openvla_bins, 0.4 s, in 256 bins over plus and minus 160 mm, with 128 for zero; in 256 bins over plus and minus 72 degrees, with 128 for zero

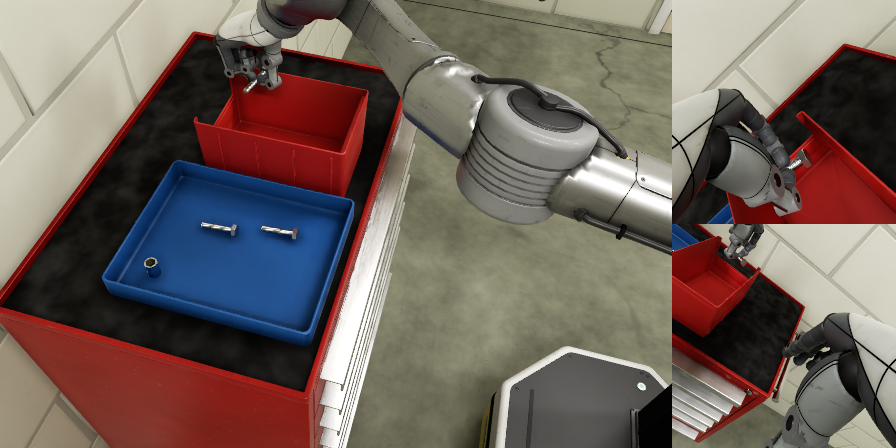R 252 -357 889, -2 62 79, -96 -23 15, 104, tips 9 -10 133, 25 112 135, 7 113 135, -11 113 131. L -122 -217 899, -1 61 79, 88 38 -28, 0, tips 18 -41 122, 19 -61 124, 7 -48 68, -11 -46 60. Camera 724, 2 -62 -79

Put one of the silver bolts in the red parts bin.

128 128 128 128 128 128 255 128 128 128 128 128 128 128 128 128 128 128 128 126 157 167 128 126 126 0 128 128 128 128 128 128 128 127 128 128 127 127
